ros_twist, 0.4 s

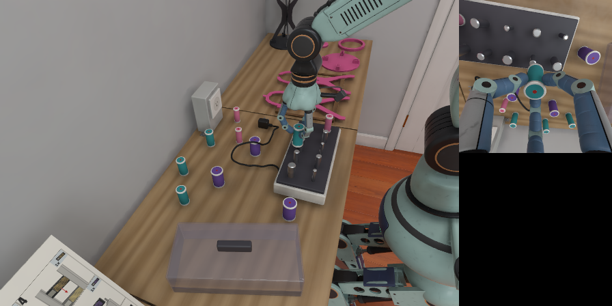R 305 -13 190, 0 0 -100, 37 93 0, 24, tips 0 -21 146, 17 10 145, -18 10 146. Base. Camera 192 619 716, 34 -64 -69, -92 -39 -9

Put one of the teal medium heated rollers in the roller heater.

twist: {linear: {x: 0.000, y: 0.000, z: 0.000}, angular: {x: 0.00, y: 0.00, z: 0.00}}
gripper: {position: 0.009}
thumb: {thumb_x: 0.000, thumb_y: 0.000, thumb_z: 0.000}
index: {index_x: 0.000, index_y: 0.000, index_z: 0.000}
middle: {middle_x: 0.000, middle_y: 0.000, middle_z: 0.000}
cmd_vel: {linear: {x: -0.002, y: -0.020}, angular: {z: 0.001}}
